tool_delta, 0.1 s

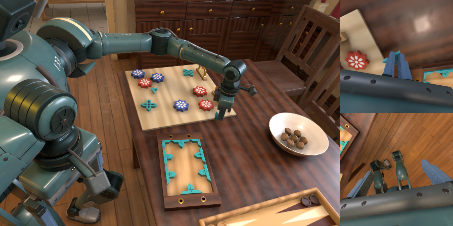R -137 412 212, 0 100 0, -42 0 -91, 110. L 250 627 672, 1 100 1, -27 1 -96, 9. Base. Camera 701, 5 68 73, 100 -8 0

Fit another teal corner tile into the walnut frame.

R500500500 L485560499499499492498 B500500500
